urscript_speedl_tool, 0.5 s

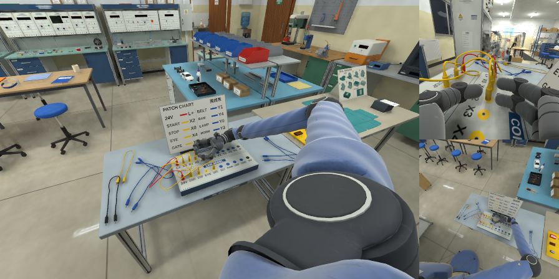R -75 677 717, -83 14 -55, -55 0 83, 21, tips 0 -22 159, 15 21 160, -15 21 160. Base. Head -44 38. Camera 757, 0 62 78, 100 0 0

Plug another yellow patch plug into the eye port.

speedl(in_tool([0.122, 0.002, -0.115, -0.01, -0.16, 0.01]), a=5)
rq_move(220)
set_thumb([0.000, 0.000, 0.000])
set_index([0.000, 0.000, 0.000])
set_middle([0.000, 0.000, 0.000])
set_base([0.000, 0.000, 0.000])
set_head([0.00, 0.00])
